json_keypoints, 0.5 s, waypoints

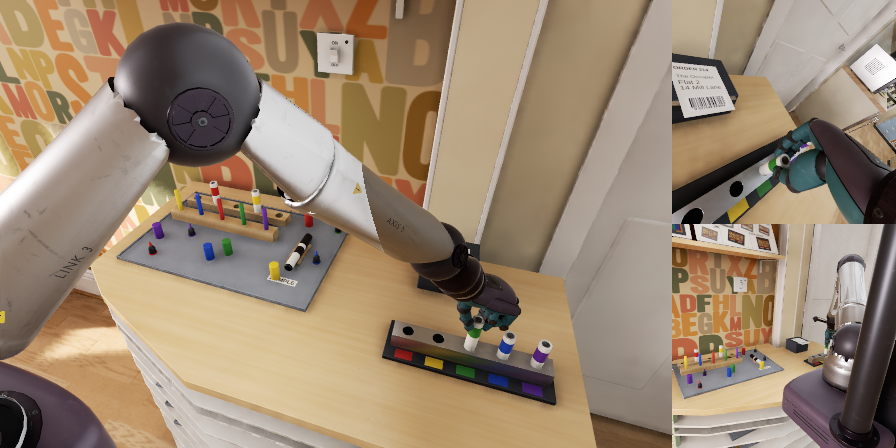R 515 -487 109, 3 -2 -100, 57 -82 4, 10, tips 15 33 124, 24 58 126, 6 60 125, -10 43 56, -22 42 51. Base. Camera 18 -400 643, 76 26 -59, 32 -95 0
{"arm": {"points": [511.1, -484.4, 228.7, 506.4, -474.4, 108.2, 523.8, -499.5, 109.3], "thumb": [14.8, 33.4, 124.4], "index": [23.8, 58.1, 125.7], "middle": [6.0, 59.7, 125.1], "ring": [-10.2, 43.3, 55.5], "little": [-21.8, 41.6, 50.7]}, "base": [0.0, 0.0, 0.000]}

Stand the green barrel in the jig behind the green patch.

{"arm": {"points": [511.2, -484.6, 215.1, 509.6, -478.9, 94.8, 521.0, -495.4, 95.6], "thumb": [17.8, 53.3, 117.5], "index": [21.3, 46.1, 121.1], "middle": [5.6, 50.9, 120.9], "ring": [-10.3, 43.6, 55.3], "little": [-21.3, 41.4, 51.1]}, "base": [0.0, -0.2, 0.000]}
